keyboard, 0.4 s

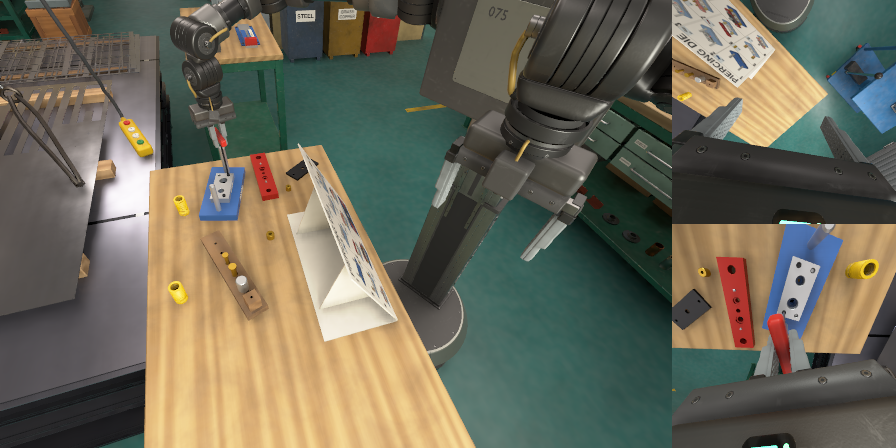R -307 610 834, 1 100 0, -83 1 -56, 15. L 200 295 270, 0 100 0, 75 0 -67, 110. Base. Camera 1635, 5 76 65, 100 -6 0

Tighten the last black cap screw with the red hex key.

R> f3 x15
